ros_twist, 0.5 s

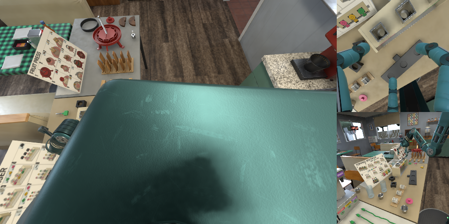R 481 -106 278, 24 -8 -97, -82 -55 -16, 91, tips 0 -54 153, 47 27 152, -47 27 152. Base. Head -86 69. Camera 36 -55 907, 2 -36 -93, -100 -7 0

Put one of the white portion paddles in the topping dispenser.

twist: {linear: {x: -0.001, y: -0.003, z: 0.000}, angular: {x: 0.00, y: 0.00, z: 0.00}}
gripper: {position: 0.092}
thumb: {thumb_x: 0.000, thumb_y: 0.000, thumb_z: 0.000}
index: {index_x: 0.000, index_y: 0.000, index_z: 0.000}
middle: {middle_x: 0.000, middle_y: 0.000, middle_z: 0.000}
cmd_vel: {linear: {x: 0.022, y: 0.001}, angular: {z: 0.100}}
head: {pan: 0.00, tilt: 0.00}
